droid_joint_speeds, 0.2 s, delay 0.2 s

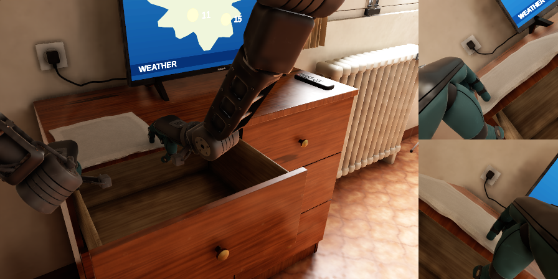R joints -51 -3 -15 81 -40 37 10, 102 -3 858, 44 34 -83, 65 52 55, 28, tips 15 17 124, 15 77 125, 6 44 75, -10 40 66. L joints -44 20 -55 71 -109 -83 144, 1 176 860, 52 15 -84, -81 -23 -54, 28, tips 15 -17 125, 16 -76 126, 6 -44 75, -10 -40 66. Torso joints 624. Base. Camera -633 -86 1278, 88 -5 -48, -6 -100 0

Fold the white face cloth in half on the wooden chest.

[0.26, 0.14, -0.24, -0.37, 0.45, 0.58, -0.29, 0.73, 0.000, 0.000, 0.000, 0.000, 0.000, 0.000, 0.000, 0.000, 0.000, 0.000, 0.000, 0.000, 0.17, -0.19, 0.00, -0.43, -0.22, -0.47, 0.14, 0.73, 0.000, 0.000, 0.000, -0.001, -0.005, 0.001, 0.000, 0.000, 0.000, 0.000, 0.000, 0.000, -0.004, 0.000, 0.000, 0.00]
